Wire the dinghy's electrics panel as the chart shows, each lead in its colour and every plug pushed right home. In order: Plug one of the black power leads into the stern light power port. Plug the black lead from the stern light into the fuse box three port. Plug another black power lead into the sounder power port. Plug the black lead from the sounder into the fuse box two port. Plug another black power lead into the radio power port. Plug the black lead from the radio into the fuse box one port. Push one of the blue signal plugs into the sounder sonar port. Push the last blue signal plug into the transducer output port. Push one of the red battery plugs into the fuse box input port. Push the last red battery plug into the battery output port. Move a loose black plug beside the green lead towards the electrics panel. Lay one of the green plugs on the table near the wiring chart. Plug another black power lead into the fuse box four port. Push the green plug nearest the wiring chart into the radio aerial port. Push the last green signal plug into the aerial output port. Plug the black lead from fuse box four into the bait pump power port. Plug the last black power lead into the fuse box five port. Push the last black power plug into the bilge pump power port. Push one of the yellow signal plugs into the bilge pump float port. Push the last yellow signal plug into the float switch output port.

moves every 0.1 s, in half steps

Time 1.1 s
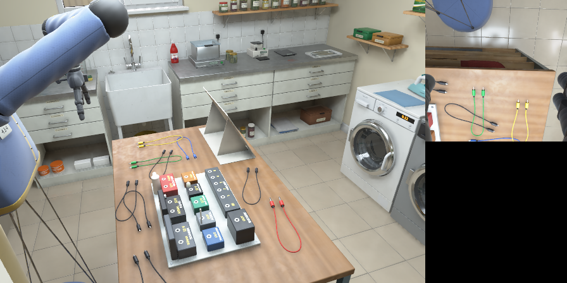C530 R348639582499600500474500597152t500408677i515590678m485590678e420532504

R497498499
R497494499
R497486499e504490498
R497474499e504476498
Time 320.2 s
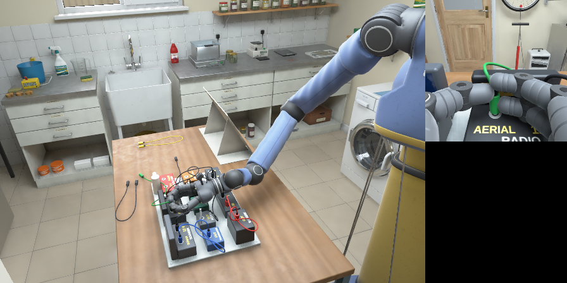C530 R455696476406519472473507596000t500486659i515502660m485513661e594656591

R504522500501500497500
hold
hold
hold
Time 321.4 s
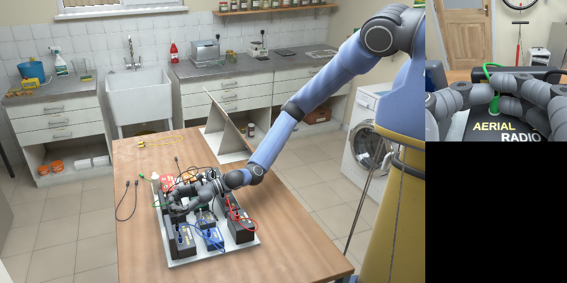C530 R455697477406520472473507596000t500486659i515502659m485513661e595656591

hold
hold
hold
hold
R502506499t500513492i500493495m500488493
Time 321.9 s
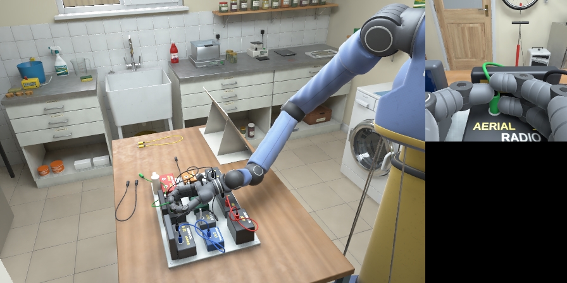C530 R455697477406520472473507596000t500486659i515502659m485513661e595656591

R502500499t500505495i500502498m500495496
Rt500496498i500513500m500504498
R504498498t500493499i500516501m500507499
R514490502t500493501i500517502m500507500
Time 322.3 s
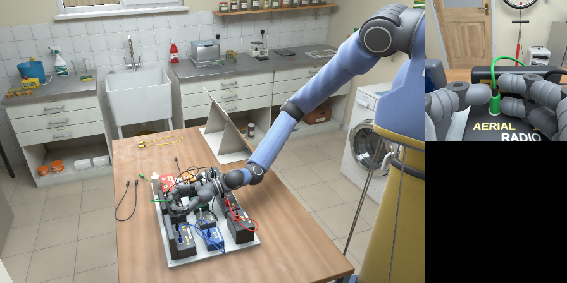C530 R455697476406521472473507596011t500482658i515514659m485517659e595656591

R528476506t500494502i500510502e507488519
R537460511t500498501i500503501e507480528
R538448508m500500501e508478530
R535442503504502498500t500501500i500499500m500499500e501478524
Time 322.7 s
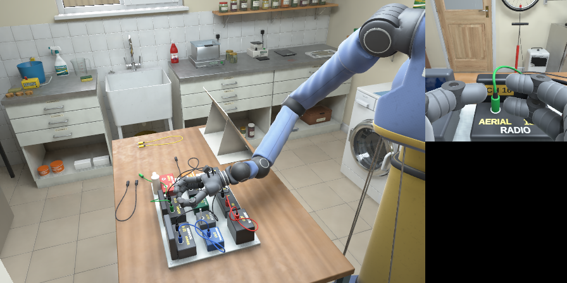C530 R462688478406521472473507596019t500478659i515520660m485520660e597652597

R528438493510504493500e487480515
R514430473520508481500e462488492
R503424456529510473500e436498465
R501420448533510468500e421502447
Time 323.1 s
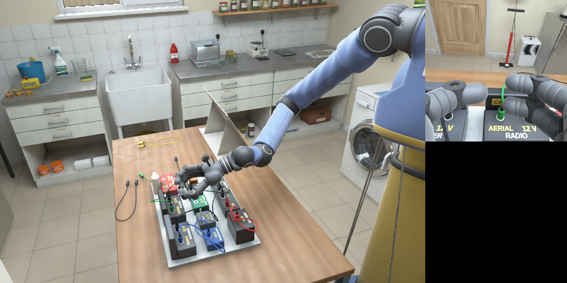C530 R465673472410539482478494597018t500479659i515520660m485519660e589650594

R504422449532506466500e424508437
R507434463523502473500e466528441
R509452482512500483500e521554443
R512464492505498488500e559582429
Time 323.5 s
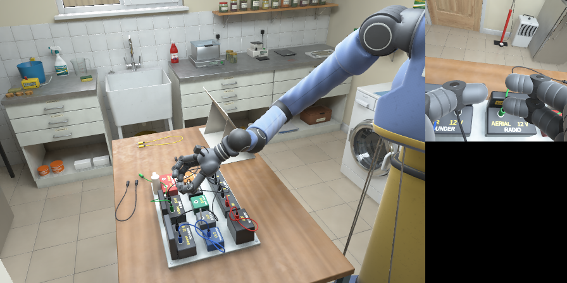C530 R465662466418556490478484596018t500479659i515520660m485519660e579653584

R513466491504498489500e573600404
R513470489505498488500e574606379
R510470488505498488500e566598363
R509472491502498490500
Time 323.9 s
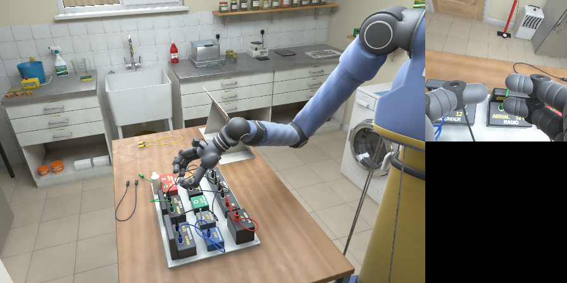C530 R467656465423563490474483595018t500479659i515520660m485519660e592672561

R511472495500498491500
R513472498501496493500
R513474500501496493500
R514474497501498493500
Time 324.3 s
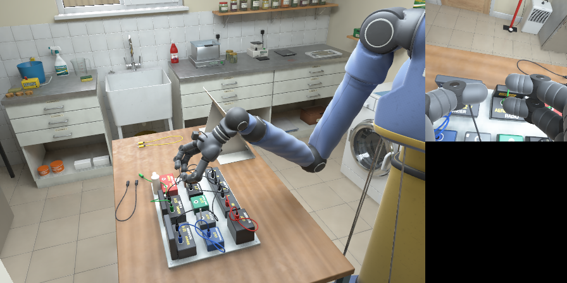C530 R470651464428568488470485594018t500479659i515520660m485519660e604685531

R513472496501498493500
R511472499501496493500e499506420
R516464497501494488500e494502396
R522448494499492485500e477492375
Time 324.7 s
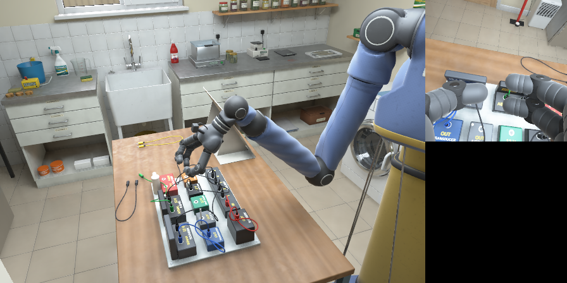C530 R473644464434573484465488593018t500479659i515520660m485519660e605687509

R521454492500494487500e471488405
R511478495501498493500e479492466
R504492503e487496502
hold
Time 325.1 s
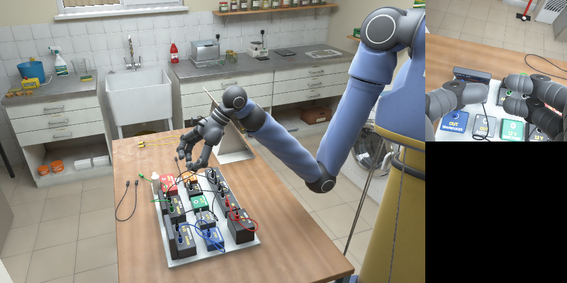C530 R475640463438576483462490592018t500479659i515520660m485519660e602685497

hold
B499499500
B497496500
B494491499
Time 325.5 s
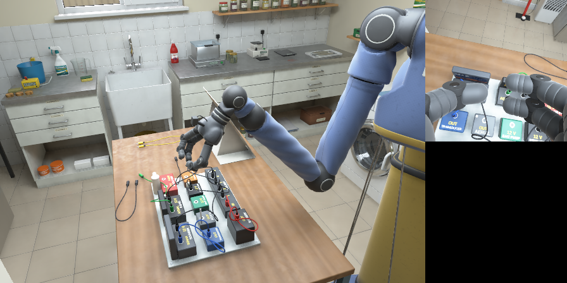C530 R475640464438577483462490592018t500479659i515520660m485519660e601685499

B490486499
B487482499
B484477498
B481473498
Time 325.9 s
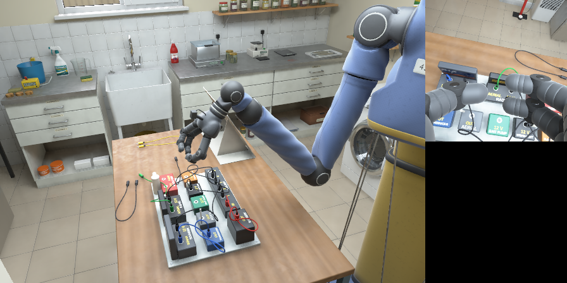C530 R473640477438577483463490592018t500479659i515520660m485519660e600685508

B478469498
B475465497
B473462497
B471459497
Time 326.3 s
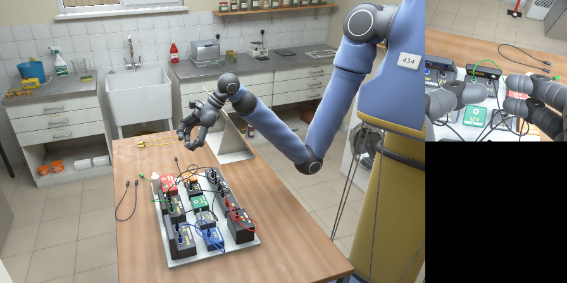C530 R471640498438577484464490593018t500479659i515520660m485519660e599685528

B469457497
B468454497
B466451496
B464450496
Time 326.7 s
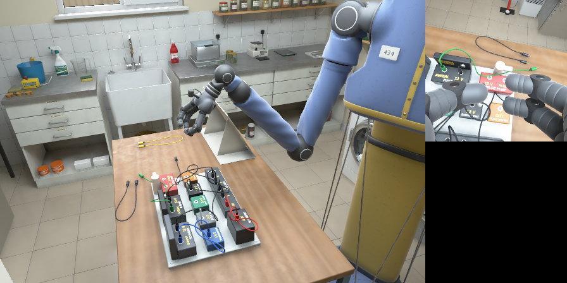C530 R468640526438577485465490593018t500479659i515520660m485519660e596685554

B463449496
B463448496
B463448496
B463448496
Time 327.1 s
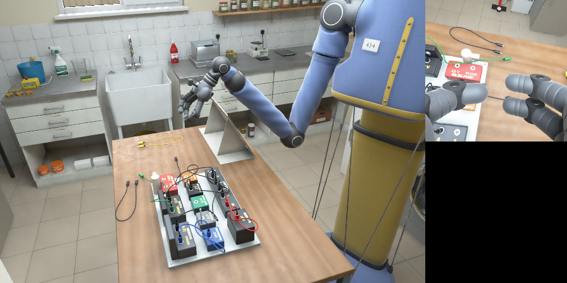C530 R466640556437577485466490593018t500479659i515520660m485519660e594685583

B463448497
B463448497
B465450496
B466452496
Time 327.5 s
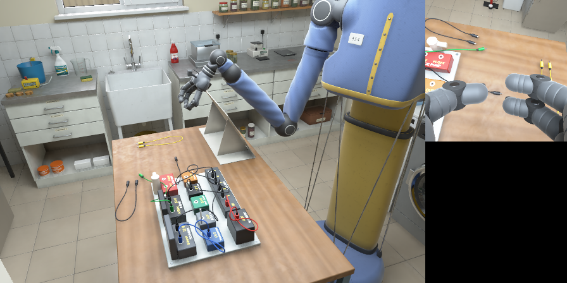C530 R464640587437577486467490594018t500479659i515520660m485519660e592685612

B467454497
B469457497
B471459497
B474462497
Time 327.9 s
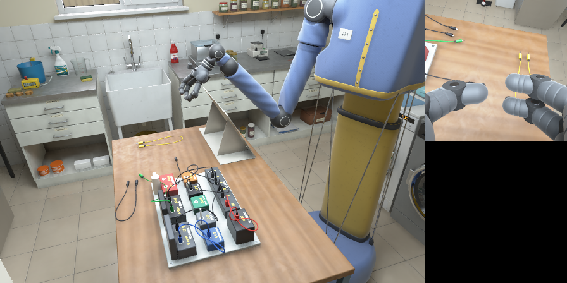C530 R463640612437577486467490594018t500479659i515520660m485519660e591685637

B476466497
B478470498
B481474498
B484477498
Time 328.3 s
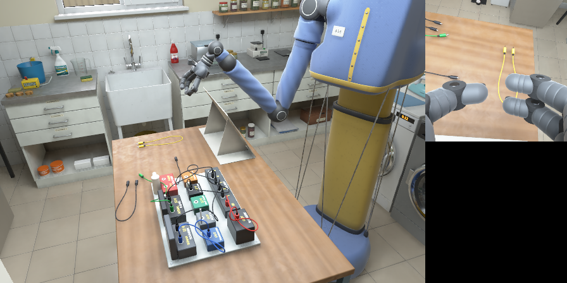C530 R462640629437577487468490594018t500479659i515520660m485519660e590685654

B487482499
B491487499
B494491499
B497496500
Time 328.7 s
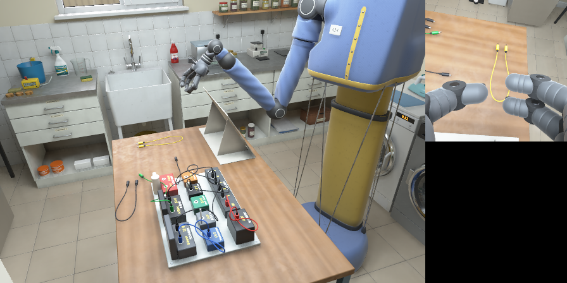C530 R461640636437577487468490594018t500479659i515520660m485519660e590685662

B499498501
B498496503
B495493505
B493489507
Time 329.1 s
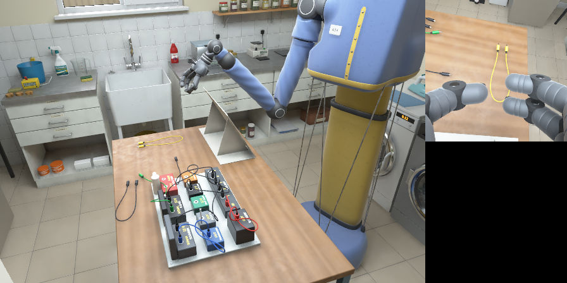C530 R461640636437577487467490594018t500479659i515520660m485519660e590685664

B491485510
B489481513
B487478515
B484475517
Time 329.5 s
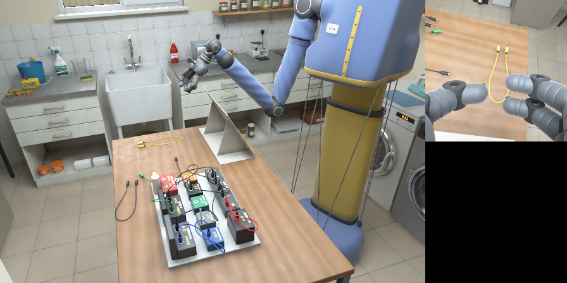C530 R460640638438577484464490593018t500479659i515520660m485519660e588685669

B482472519
B481469521
B479465523
B477462524
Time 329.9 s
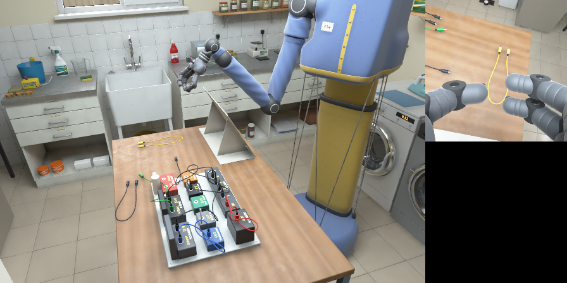C530 R458640640439577480457490590018t500479659i515520660m485519660e584685680

B476461526
B475458528
B473455530
B472453531
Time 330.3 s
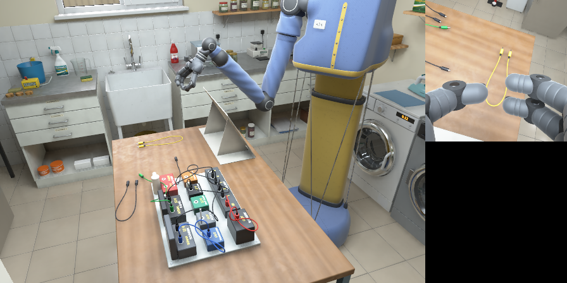C530 R456640642441577474450490586018t500479659i515520660m485519660e577685693

B471452531
B470450533
B470448534
B469448534
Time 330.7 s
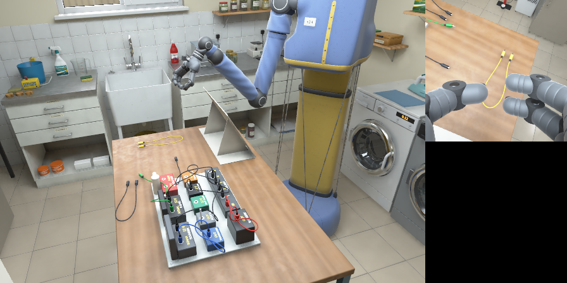C530 R452640645444577469441490580018t500479659i515520660m485519660e568685707

B468447535
B469446535
B468445536
B468446536
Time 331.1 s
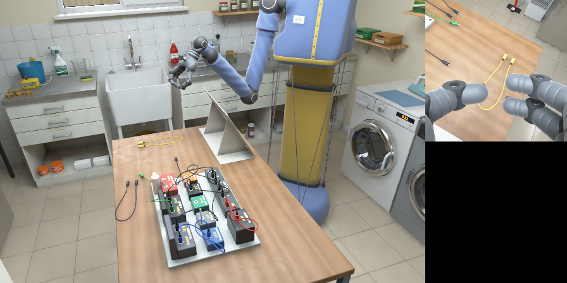C530 R449640647448577463433490573018t500479659i515520660m485519660e557685722

B468447535
B469447535
B469447535
B469448534
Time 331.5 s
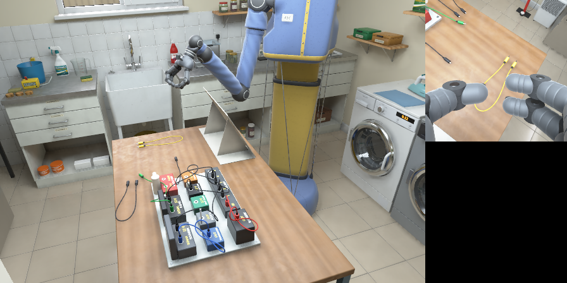C530 R445640649452577457425490566018t500479659i515520660m485519660e544685735

B470450533
B471451532
B472453531
B472454530
